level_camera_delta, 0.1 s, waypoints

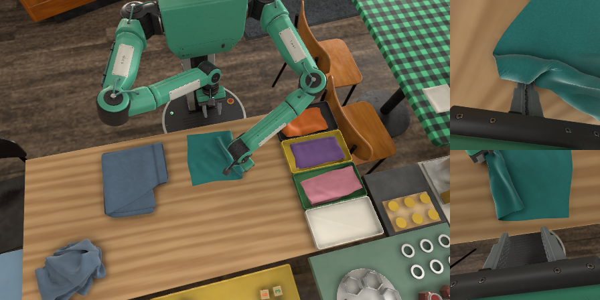R -16 1129 680, 6 97 -25, -97 0 -25, 50. L 126 1278 508, 17 98 13, -62 0 78, 2. Base. Camera 1293, 3 91 41, 100 -3 0

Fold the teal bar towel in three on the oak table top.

R500500500500500498500 L501494501499500500501 B499501500
